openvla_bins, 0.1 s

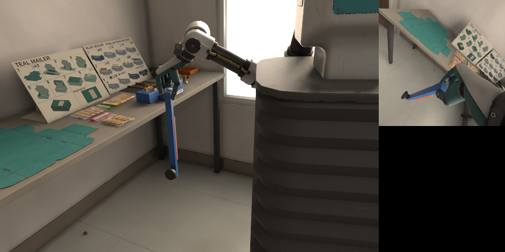R -69 -100 1045, 5 92 38, -92 -11 38, 5, tips 15 33 123, 16 62 125, 7 45 63, -10 43 56, -22 42 51. Base. Camera 1277, -5 -92 -38

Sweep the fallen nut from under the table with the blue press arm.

128 135 133 128 134 130 0 128 128 128 128 128 128 128 128 128 128 128 128 128 128 128 128 128 128
